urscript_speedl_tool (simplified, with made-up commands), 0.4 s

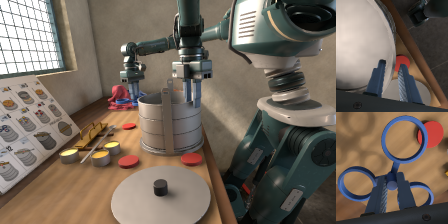R -167 174 904, 0 100 0, -55 0 -83, 17. L 63 138 559, 0 100 0, 66 0 -75, 22. Base. Camera 306, -2 28 96, 100 6 0

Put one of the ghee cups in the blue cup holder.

right: speedl(in_tool([0.064, 0.045, -0.082, 0.00, 0.00, 0.00]), a=5)
right: rq_move(254)
left: speedl(in_tool([-0.096, -0.059, -0.166, 0.01, 0.00, 0.68]), a=5)
left: rq_move(112)
set_base([0.000, 0.000, 0.000])
